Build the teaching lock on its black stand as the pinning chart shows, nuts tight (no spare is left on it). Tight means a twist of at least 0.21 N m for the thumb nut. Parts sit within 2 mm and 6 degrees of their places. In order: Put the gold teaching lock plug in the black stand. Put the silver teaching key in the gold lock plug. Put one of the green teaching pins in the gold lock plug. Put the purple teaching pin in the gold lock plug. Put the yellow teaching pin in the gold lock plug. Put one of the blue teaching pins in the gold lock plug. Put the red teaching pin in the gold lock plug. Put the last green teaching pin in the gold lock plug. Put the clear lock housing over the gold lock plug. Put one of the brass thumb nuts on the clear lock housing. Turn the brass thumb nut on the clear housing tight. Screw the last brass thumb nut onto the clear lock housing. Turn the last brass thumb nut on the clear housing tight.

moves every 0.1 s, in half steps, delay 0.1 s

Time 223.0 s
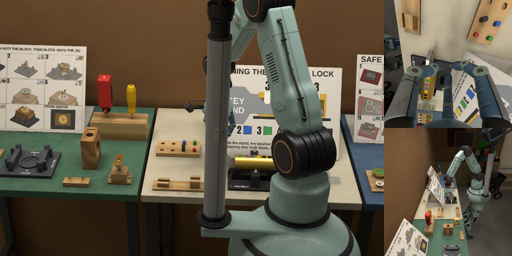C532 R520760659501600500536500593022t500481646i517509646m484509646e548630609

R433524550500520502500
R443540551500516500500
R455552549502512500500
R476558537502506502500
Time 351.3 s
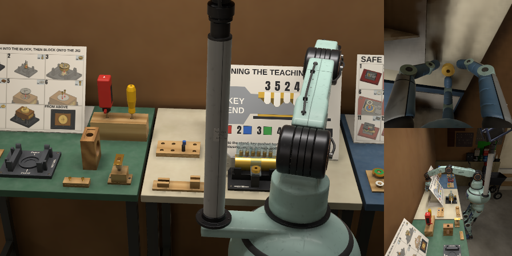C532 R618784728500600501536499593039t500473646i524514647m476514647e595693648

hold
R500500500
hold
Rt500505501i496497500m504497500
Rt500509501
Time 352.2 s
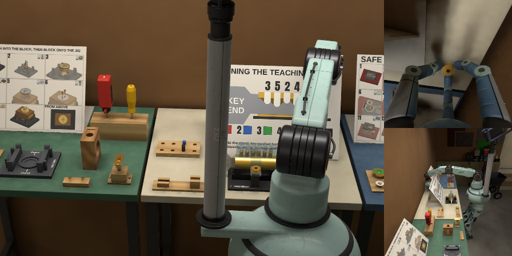C532 R618784728500600501536499593026t500480647i519511647m481511647e595693648

Rt500507497i493496496m508495496
Rt500509495i490494494m511494493
Rt500508496i491494495m510494494
Rt500509496i490494495
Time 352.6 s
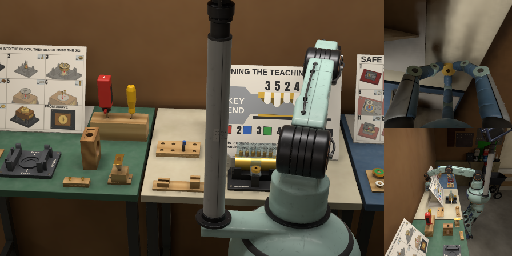C532 R618784728500600501536499593022t500482646i517510646m483510646e595693648

Rt500509496i489494494m511494494
hold
Ri488494494
Rt500510496m511493495
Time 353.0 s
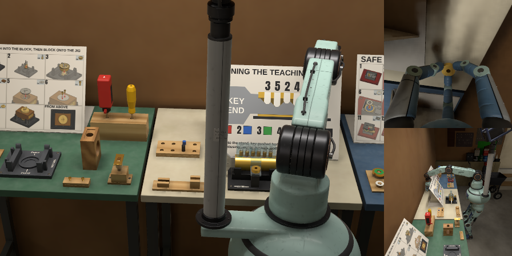C532 R618784728500600501536499593022t500482646i517510646m484510645e595693648

hold
hold
R500496500
R500494500
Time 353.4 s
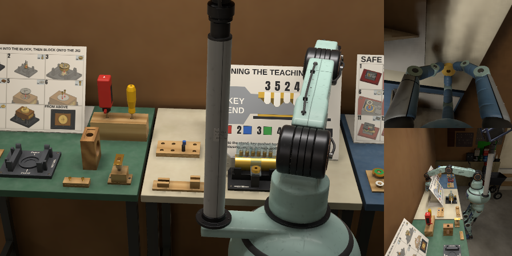C532 R618784728500600501536499593022t500483646i517510646m483510646e595693648

R500490500
R500488500
R500490500
R500494500
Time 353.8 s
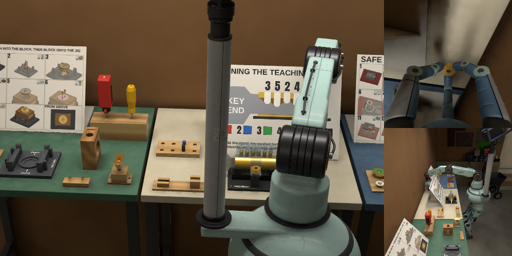C532 R618782728500600501536499593022t500483646i517510646m483510646e595692648

Rt500509496i489492495
R500498500
hold
hold
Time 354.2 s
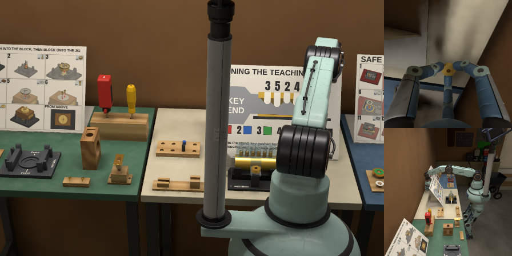C532 R618781728500600501536499593022t500482646i517510646m483510646e595691648

hold
R500486500
R500470500
R502450500
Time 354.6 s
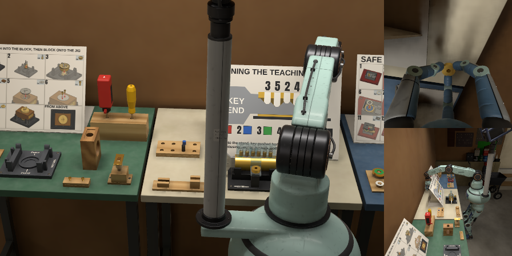C532 R618779728500600501536499593022t500482646i517510646m484510646e595691648

R500438500
R500418502502500500500
R500404502504500500500
R500398500504500500500
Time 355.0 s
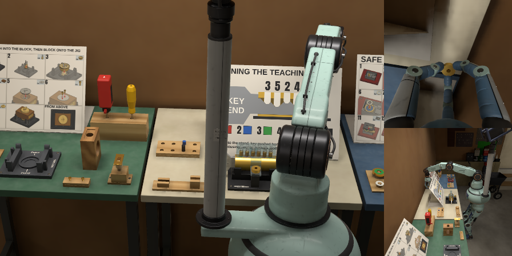C532 R618764728500600502536498593022t500482646i517510646m484510646e594683646

R500402498504500500500
R498402498506498500500
R498400496506496500500i488493494m511494495
R496400494506494500500
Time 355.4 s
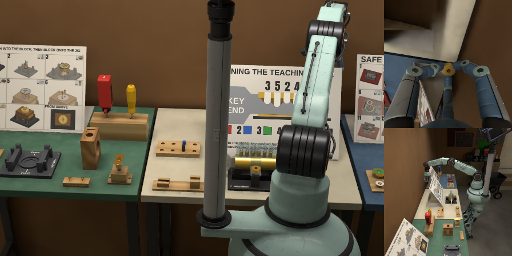C532 R618742728501600506535494594022t500482646i517510646m484510646e593670642

R494400492506492500500
R489402485504486500500
R485408475504480498500
R480420461504472496500
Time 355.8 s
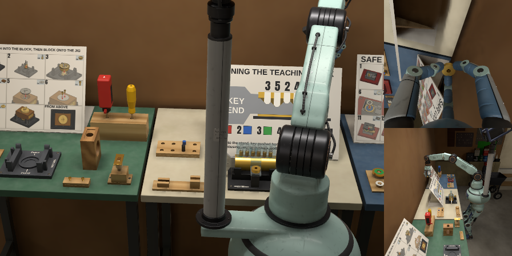C532 R616721726500599511527490596022t500482646i517510646m484510646e592658637

R477438451502466496500
R475458447500464496500t500510496i487493493m512493494
R473474449500462496500t500511495i485492492m514492493
R471488451498462496500t500513494i483491491m516491492
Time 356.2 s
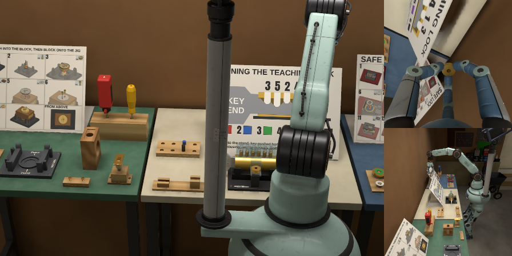C532 R611709715501599513502487599022t500483646i517510646m484510646e587643625

R471496453496462496500t500513493i483490490m517491491
R469498454496464496500m516491491
R467500454496464496500t500510495i486492492m513493493
R468500456496462496500t500512495i483491491m515492492
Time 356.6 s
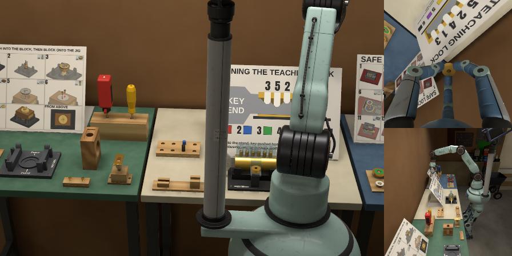C532 R604708705501599511473489596021t500483645i517510646m484510646e583633616

R468500460496462496500t500513494i482490490m516491491
R468500460496464496500t500511495i485492492m514493493
R470502462494464498500t500512494i483491491m515492492
R470502464494464498500t500510495i485492492m513493493
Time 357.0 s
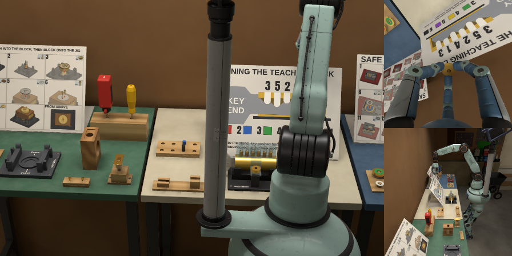C532 R597708696501600509447493585021t500483646i517510646m484510646e579627608

R472502465496462498500t500509496i487493493m511494494
R472504465498462498500t500508496i488493494m511495495
R472508465498464498500
R472512467496464498500
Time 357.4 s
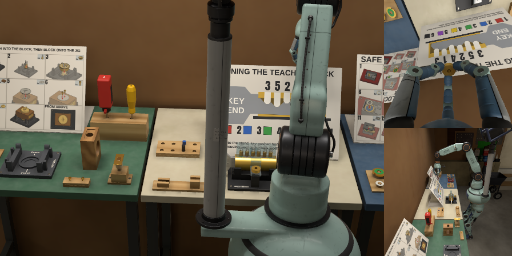C532 R591709688500600507426496567021t500483646i517510646m484510646e577624602

R472514469496462498500
R472514471498462498500
R472516471498464498500
R472520471496464498500
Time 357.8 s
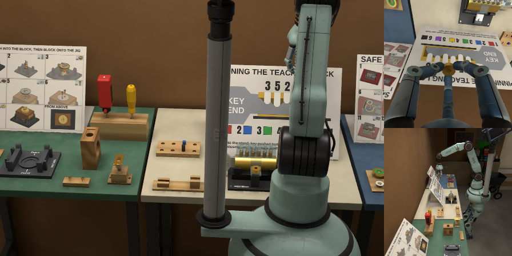C532 R585712682500600505410498543022t500483646i517510646m484510646e574621598

R472522471496462498500
R473522473498462500500
R473522475498464500500
R475522475498464500500i487494493
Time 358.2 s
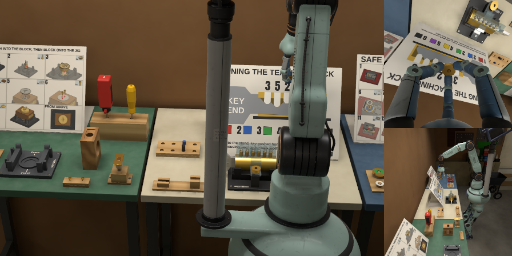C532 R579717676500600503401500516022t500483646i517510646m484510646e572620595

R475522477498462500500
R475522479498462500500
R475522479498464500500
R475524479500464500500
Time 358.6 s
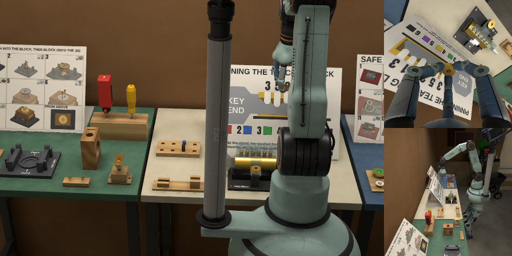C532 R573722671500600502401500488022t500483646i517510646m484510646e571619593

R473526479500462500500
R473526479498462500500
R473526481498464500500
R473528481500462500500
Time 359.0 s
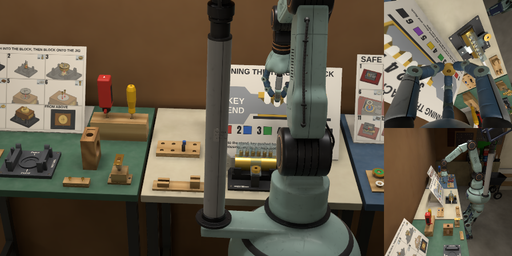C532 R567728666500600501408500461022t500483646i517510646m484510646e570619592

R473528481500462500500
R475530481500464500500
R477532483498464500500
R479532487498462500500
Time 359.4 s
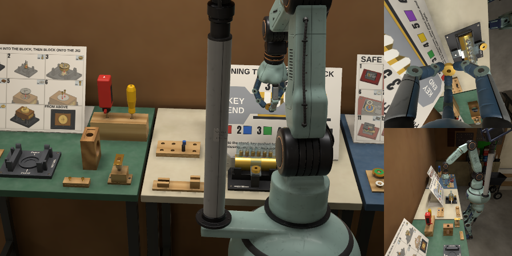C532 R562734662500600501423500437021t500483646i517510646m484510646e568619593

R479532489500462500500
R479532491500464500500
R482532493500464500500
R484532495500464500500
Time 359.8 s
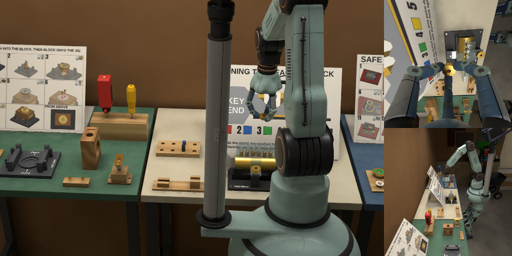C532 R557741660500600500443500418021t500483646i517510646m484510646e566620596

R486532497500462500500
R486532497500462502500
R486532497500464502500t501509496i486493493m512494494
R488540499502464500500t501511495i484492492m514493493
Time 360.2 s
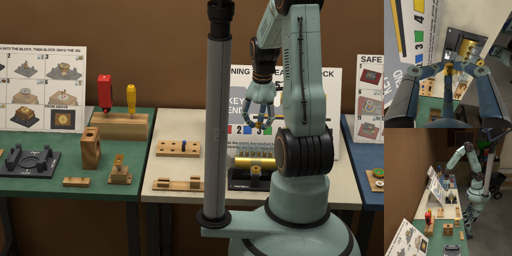C532 R554749659500600500469499405021t500483646i517510646m484510646e565622600

R490550497502464500500t501509496i486493493m512494494
R494558496500470500500t501509496
R496558496500478500500t501510496i484491492m514493493
R498546498500486500500t501512494i483490490m516492491
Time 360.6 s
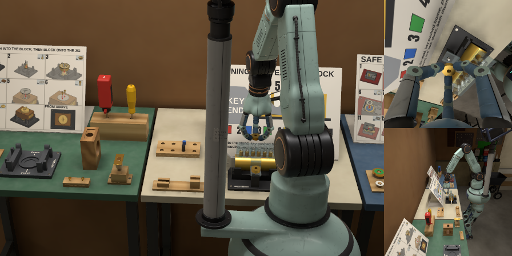C532 R552760659500600500493500400021t500483645i517510646m484510646e562626607

R500532498500492500500t501513494i482490490m517491491
R500518498t501510495i484492492m514493493
R500510498t501508497i487493494m511495495
Rt501508497
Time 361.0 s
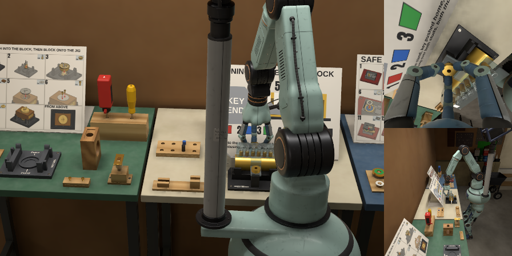C532 R552766658500600500498500400021t500483646i517510646m484510646e561630613

Rt501508497
Rt501508496
hold
R500500500500498500500
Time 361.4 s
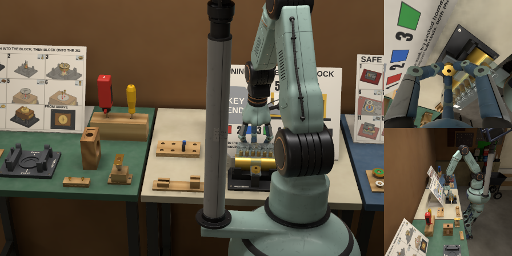C532 R552766658500600500498500400021t500483646i517510646m484510646e561630613

R500500502
R500502502
R502504502500498500500
R502504502
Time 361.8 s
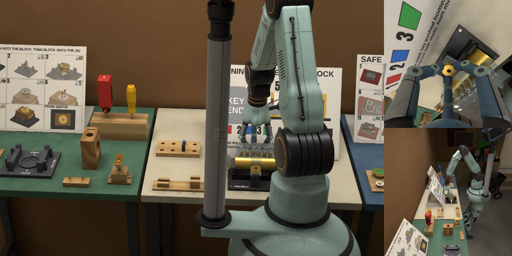C532 R552767659500600500499500400021t500483646i517510646m484510646e561630613

R500504500500498500500
R500506500
R500506500
R500504500
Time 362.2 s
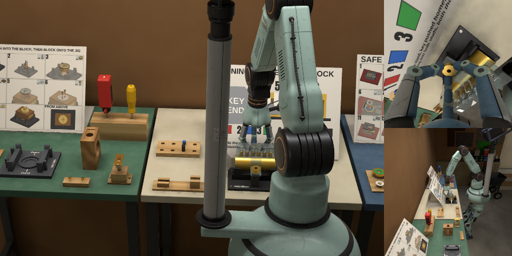C532 R552768659500600500500500400021t500483646i517510646m484510646e561631614

R500502500t501509496i485493492m512494494
R500504500t501508496i486493493m510495495
Rt501508496
Rt501510496i484492492m512494494
Rt501511495i483491491m515492492
Rt501512494i481490490m517491491
Rt501512494
Rt501512494m516492491
R500502500t501512495
R500502500500504500500t501512495
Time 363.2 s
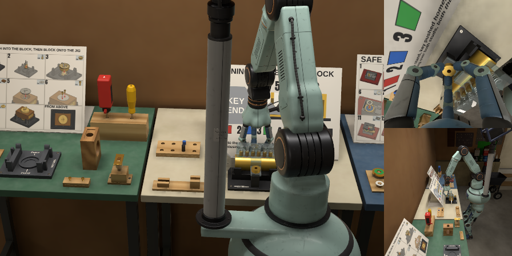C532 R552768659500600500500500400021t500484645i517510645m484510645e561631615

R500502500500508500500t501512494m516492492
R500502500500514500500
R500502500500518500500
R500502500500518500500
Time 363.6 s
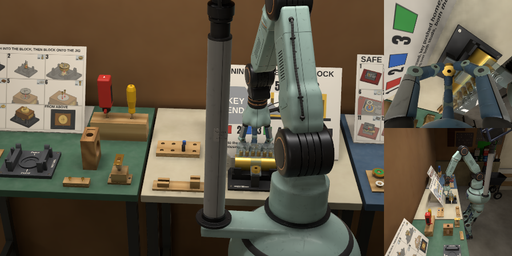C532 R552768659500600500493500400021t500484645i517510645m485510645e561631615

R500502500500518500500
R500502502500514500500
R500502502500508500500t501512494i482491490
R500502500500504500500t501512494
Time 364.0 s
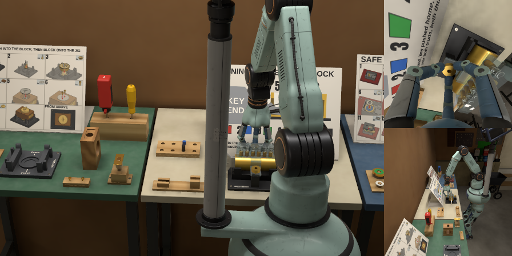C532 R552768659500600500482500402021t500484645i517510646m485510645e561631615

Rt501512494
Rt501512494
Rt501512494i481491490
Rt501512494m515491492
R500500500t501512494
Rt501512494
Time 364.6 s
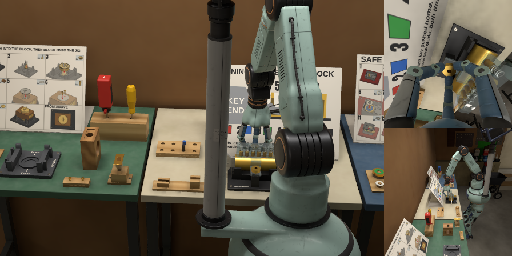C532 R552768659500600500481500402021t500484645i517510645m485510645e561631615

R500498500t501512494
R500496500t501512494
R500496500t501512495
R500494500t501512495
Rt501512494i480490489
Rt502512494
Rt502511494i482491490m515492492
Rt502511495i482492491m514492493
Rt502510495i483492491
Rt502510495i482491491
Rt501508496i486493493m510494495
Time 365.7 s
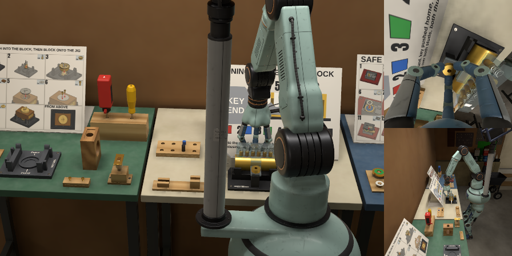C532 R552768659500600500481500402021t500484646i517511646m484510646e561631614

R500496500504496500500t500503499i495498498m504498498
R500498502506490500500t500499500i501501500m499501500
R498500502506484500500t500497500i503501500m497501500
R498502502508484500500t500495500i503501500m497502500
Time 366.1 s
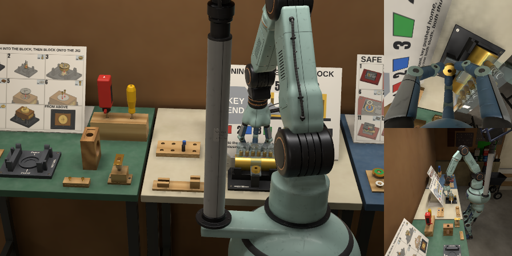C532 R552768659500600503486503401025t500483646i519513646m483512647e561631614

R500502502506486500500t500496500
R502502502504490500500m499501500
R510502501i501499499
R516502503
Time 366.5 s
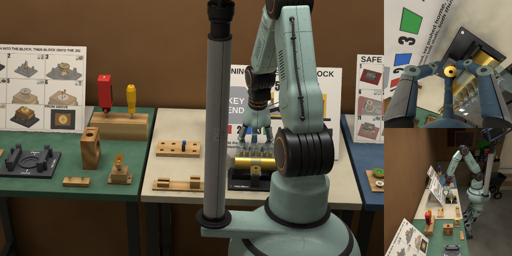C532 R552768660500600507495507400031t500479646i521514646m480513646e561630613

R514500505i499499500
R508500508i498499500
R505502510m506497498
R503502512m508496497
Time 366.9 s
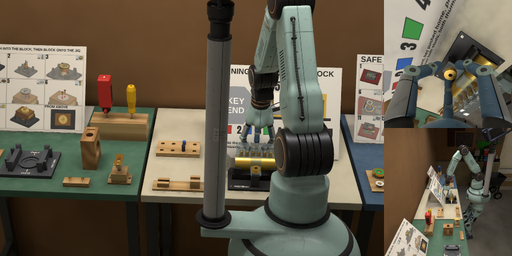C532 R554768661500600507495507400034t500479646i521512646m474516648e562630613

R505502514m510495497
R505500514m511494496
R507500510m513493496
R510502507m513494495
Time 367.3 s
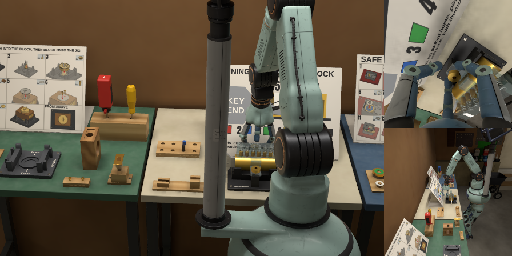C532 R555768663500600507495507400033t500479646i520512646m474515647e562631615

R512500507m514495495
R510500505m514497495
R504500508
R499500512m508502498
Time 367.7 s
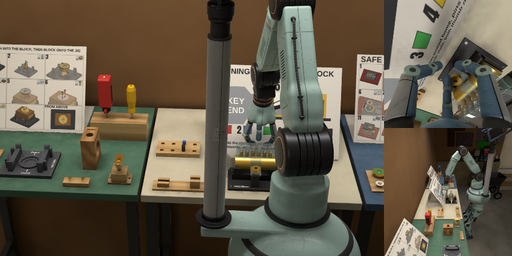C532 R556768665500600507495507400026t500479646i520512646m483507644e563632615

R486500509m504503499
R472500504m498504502
R468500500t500498500i501500500m492503503
R470500498t500497501i501500501m491502504
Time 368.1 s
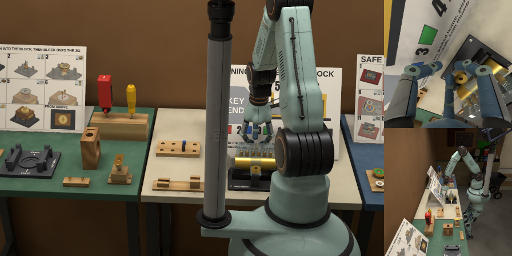C532 R552768667500600507495507400025t500479646i520512646m488511643e562633616

R480500493m493501503
R489500489
R497500488500500500500t500499500m498500500
R501500488i498503500
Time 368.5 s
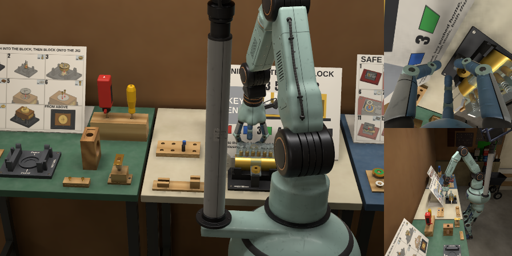C532 R549768665500600507495507400032t500476647i523508647m480512647e559632616

R503500488i499504500
R505500486
R503500486i499506500
R501500486i497509500
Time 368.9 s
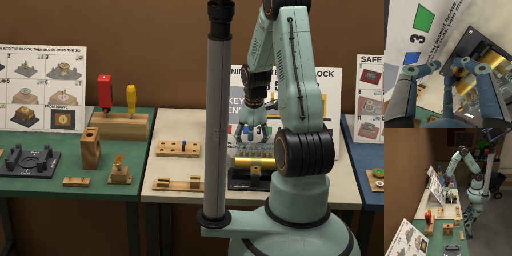C532 R550768663500600507495507400033t500476647i524506646m479512646e560632615

R499500486i496511500
R499500484i494512500
R497500486i492512500
R497500490i489510499
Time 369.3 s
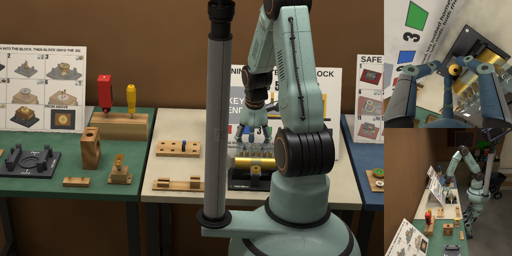C532 R550768661500600507495507400037t500476647i528511647m479512646e560631614

R506500496i488506498
R518500497i489501498
R522500499500500500500i490500498
R520500503i494498498
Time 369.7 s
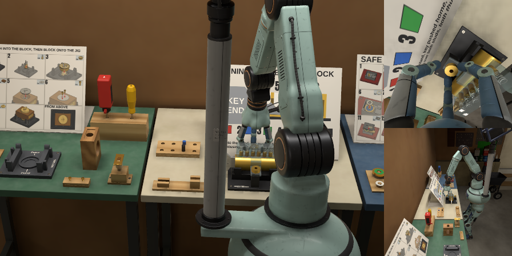C532 R552768660500600507495507400034t500476647i518519646m479512646e561630613

R514502505i502495500
R508502508i506494501
R503502510
R503502512m506497499
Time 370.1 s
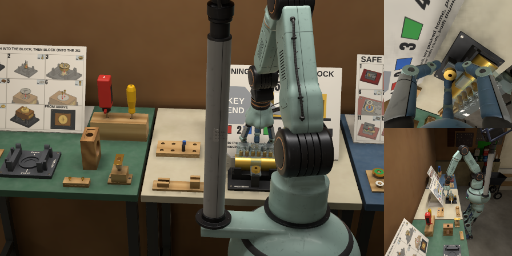C532 R554768661500600507495507400036t500476647i519514646m474515647e562631614

R505500514m507496499
R507500514m508495498
R507502512m510494497
R509502510m511494497
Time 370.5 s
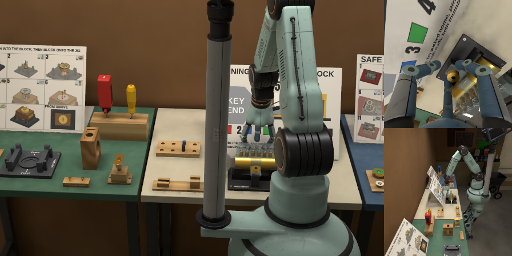C532 R555768663500600507495507400037t500476647i521512647m473515648e562631615

R511500509m512495497
R510500507m512496496
R505500510m512498496
R499500512m510500497
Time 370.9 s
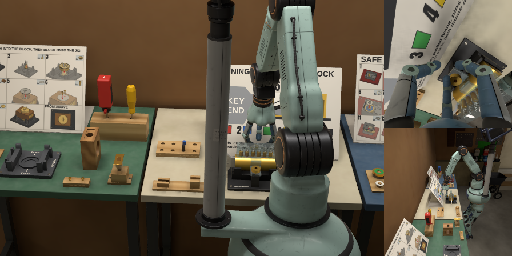C532 R556769665500600507495507400032t500476647i521512647m479509646e563632615

R486500509m506502498
R474500503m502502500
R468500502m494502502
R468500500m492502503
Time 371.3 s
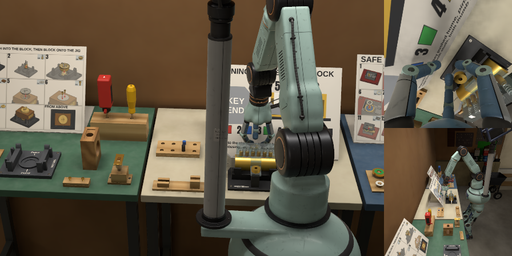C532 R553769667500600507495507400028t500476647i521512647m487510644e562633616

R478498493
R487498487
R497500486
R503500488
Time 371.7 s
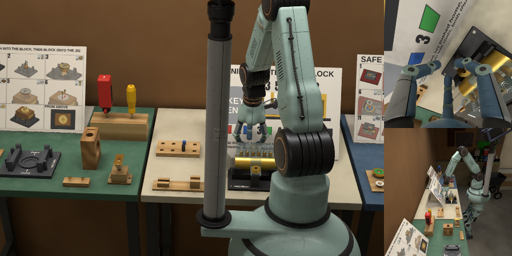C532 R549768665500600507495507400033t500476647i524509647m480512647e559632616

R505500488i498504500
R505500486
R503500484
R501498484i498508500
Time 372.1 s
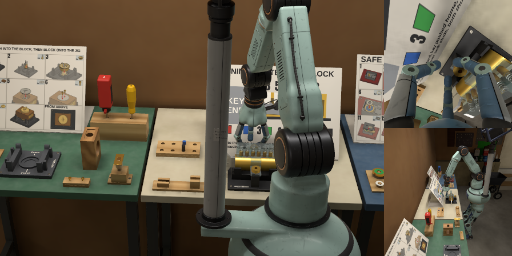C532 R550768663500600507496507400033t500476647i524506646m479512647e560632615

R499498486
R497500486i495509500
R497500488i492509499
R500500492i490509499
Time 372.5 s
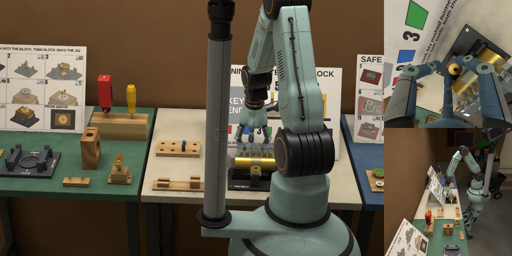C532 R550768661500600507495507400037t500476647i529509647m479512647e560631614

R508500494i488507498
R516500495i487506498
R512500497i489503498
R506500500i492501498
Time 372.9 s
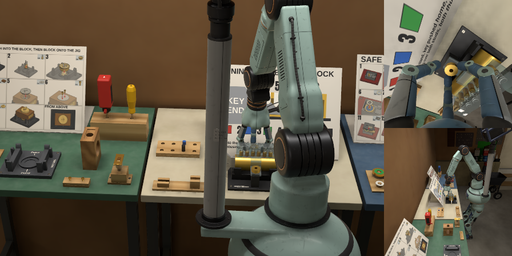C532 R552768660500600507495507400034t500476647i519518646m479512647e561630613

Ri494501498
Ri495500499
R500500500i497499499
R508500502i498498499
R514502505i499497499
